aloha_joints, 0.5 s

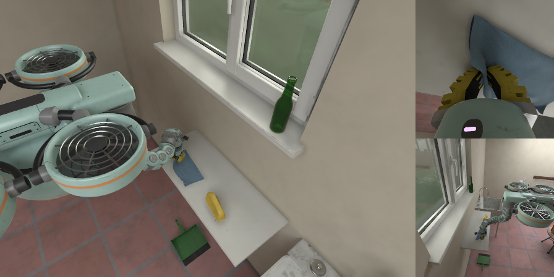R joints -29 -1 26 27 53 -33 17, 506 59 885, 1 0 -100, 46 -89 1, 5. Torso joints 753. Camera 113 -753 1961, 42 56 -71, 81 -59 2
[-0.510, -0.013, 0.462, 0.479, 0.930, -0.578, 0.304, 0.06, 0.753]

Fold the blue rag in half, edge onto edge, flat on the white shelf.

[-0.524, -0.013, 0.453, 0.482, 0.914, -0.582, 0.326, 0.07, 0.753]
